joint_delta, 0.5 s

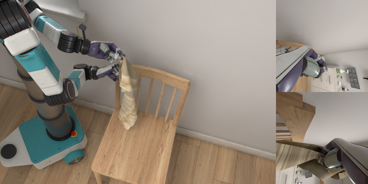R joints 6 21 -66 67 -79 -97 73, 374 -251 926, 39 -90 -21, 80 22 56, 0, tips 17 48 121, 23 60 122, 6 51 124, -8 29 64, -17 30 57. L joints 12 0 -73 105 140 52 -8, 345 -272 1161, 39 -92 6, -78 -30 55, 0, tips 17 -40 123, 23 -52 120, 8 -49 124, -8 -28 64, -17 -31 56. Torso joints 666. Camera 41 -901 2142, 26 41 -88, 88 -48 3

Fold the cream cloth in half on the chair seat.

R498514541579490455608500t500516492i499495499m499488493r500500499l500500501 L506500483475512464501500t501478490i498508497m497511494r500500499l500500501
